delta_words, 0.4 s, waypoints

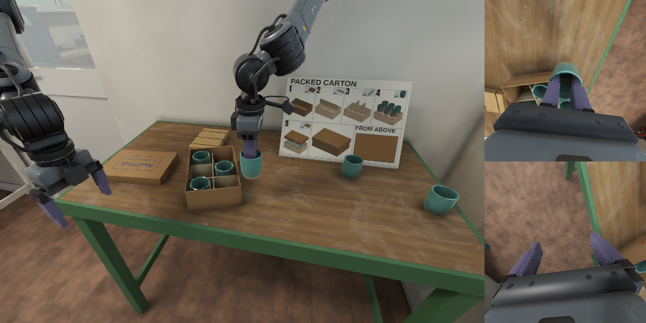R -361 352 355, 0 100 0, 42 0 91, 94. L 15 322 494, 0 100 0, -20 0 -98, 24. Base. Camera 484, -1 57 82, 100 2 0

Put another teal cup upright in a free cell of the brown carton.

R right 0 L left 92 away 43 open 7 B500500500
